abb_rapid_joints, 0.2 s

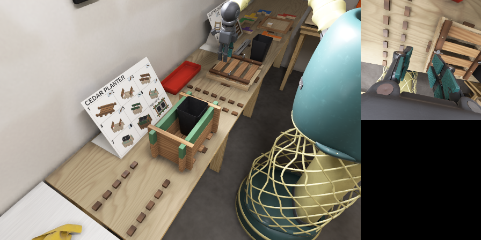R joints 138 49 41 130 108 70 80, 551 -233 232, -3 -7 -100, -28 -96 7, 46. Torso joints 694. Camera 454 902 854, 21 -68 -71, -96 -29 0
MoveAbsJ [138.2,48.9,41.2,130.0,108.2,69.7,80.3], vmax, fine, tool0;
g_MoveTo 46.0;
Set_torso [694.0];

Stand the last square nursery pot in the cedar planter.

MoveAbsJ [142.1,56.0,37.4,131.8,105.8,73.5,76.6], vmax, fine, tool0;
